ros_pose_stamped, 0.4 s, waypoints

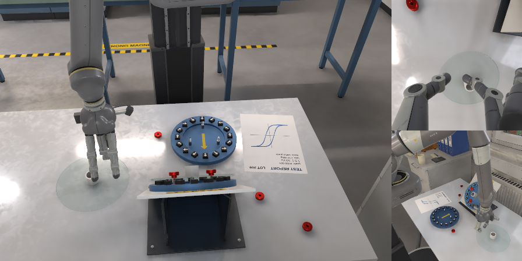R 406 -307 835, 1 2 -100, 100 -3 0, 25, tips 0 -25 175, 30 125 157, 0 23 178, -30 125 157. Base. Camera 1176 -184 1600, -71 15 -69, 20 98 1
pose: {position: {x: 0.4063, y: -0.3070, z: 0.8346}, orientation: {x: -0.719, y: -0.695, z: -0.008, w: 0.004}}
gripper: {position: 0.0251}
thumb: {thumb_x: 0.0000, thumb_y: -0.0253, thumb_z: 0.1753}
index: {index_x: 0.0303, index_y: 0.1248, index_z: 0.1568}
middle: {middle_x: 0.0000, middle_y: 0.0232, middle_z: 0.1782}
ring: {ring_x: -0.0303, ring_y: 0.1250, ring_z: 0.1567}
base: {forward: 0.0000, left: 0.0000, turn_left: 0.000}

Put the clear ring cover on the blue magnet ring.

pose: {position: {x: 0.4483, y: -0.3761, z: 0.8288}, orientation: {x: -0.805, y: -0.594, z: 0.003, w: 0.001}}
thumb: {thumb_x: 0.0000, thumb_y: -0.0252, thumb_z: 0.1754}
index: {index_x: 0.0303, index_y: 0.1248, index_z: 0.1567}
middle: {middle_x: 0.0000, middle_y: 0.0233, middle_z: 0.1782}
ring: {ring_x: -0.0303, ring_y: 0.1257, ring_z: 0.1566}
base: {forward: 0.0001, left: 0.0000, turn_left: 0.000}
